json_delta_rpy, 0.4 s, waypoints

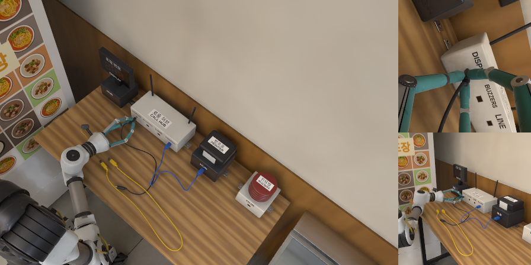R 596 -40 43, 96 -18 -22, -1 -79 61, 6, tips 0 -7 200, 9 6 201, -10 6 201. Base. Camera -18 -569 1335, 48 18 -86, 49 -86 10

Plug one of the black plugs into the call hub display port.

{"arm": {"position": {"x": 6.6, "y": -1.5, "z": -0.5}, "rotation": {"roll": 0.1, "pitch": 0.0, "yaw": 0.0}, "grip": 0.00, "thumb": {"thumb_x": 0.0, "thumb_y": 13.2, "thumb_z": -4.7}, "index": {"index_x": -13.5, "index_y": -9.5, "index_z": -5.6}, "middle": {"middle_x": 14.6, "middle_y": -10.0, "middle_z": -6.1}}}
